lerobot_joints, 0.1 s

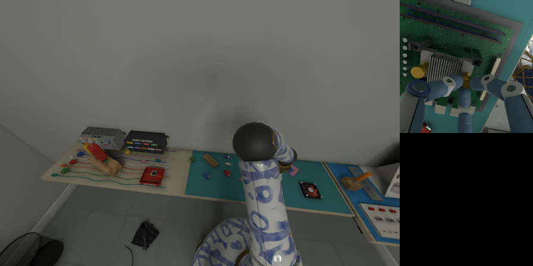R joints -47 43 -57 122 53 46 132, 445 5 59, 0 0 -100, -100 -6 0, 10, tips 0 -14 145, 10 8 144, -11 3 144. Torso joints 579. Base. Head 25 45. Camera 14 185 754, 64 30 -71, 42 -91 0
{"j1.pos": -46.9, "j2.pos": 43.0, "j3.pos": -57.2, "j4.pos": 121.5, "j5.pos": 53.1, "j6.pos": 45.8, "j7.pos": 131.8, "grip.pos": 7, "thumb_x.pos": 0.0, "thumb_y.pos": -14.2, "thumb_z.pos": 145.4, "index_x.pos": 10.4, "index_y.pos": 8.4, "index_z.pos": 144.2, "middle_x.pos": -11.3, "middle_y.pos": 3.0, "middle_z.pos": 144.3, "t1.pos": 578.8, "forward.pos": 0.0, "left.pos": 0.0, "turn_left.pos": 0.0, "pan.pos": 25.1, "tilt.pos": 45.1}

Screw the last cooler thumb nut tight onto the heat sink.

{"j1.pos": -46.7, "j2.pos": 43.2, "j3.pos": -56.8, "j4.pos": 121.6, "j5.pos": 53.1, "j6.pos": 45.8, "j7.pos": 131.2, "grip.pos": 10, "thumb_x.pos": 0.0, "thumb_y.pos": -15.9, "thumb_z.pos": 145.6, "index_x.pos": 12.5, "index_y.pos": 9.4, "index_z.pos": 144.2, "middle_x.pos": -13.1, "middle_y.pos": 4.3, "middle_z.pos": 144.3, "t1.pos": 578.7, "forward.pos": 0.0, "left.pos": -0.1, "turn_left.pos": 0.0, "pan.pos": 25.1, "tilt.pos": 45.1}
